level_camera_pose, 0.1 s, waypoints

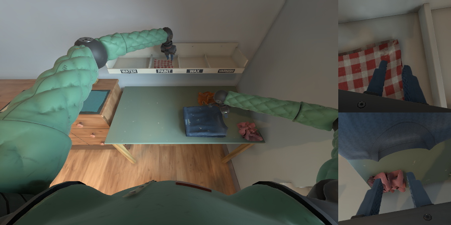R 427 694 517, 47 88 0, 0 0 100, 41. L 5 477 946, 12 93 35, 93 2 -37, 27. Base. Head 0 52. Camera 1622, 0 79 61, 100 0 0
R607674379547588500500500600041 L501619486512593535593502463027 B500500500 E500500

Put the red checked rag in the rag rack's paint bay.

R607674379547589500500500600041 L501619486518593533586502449033
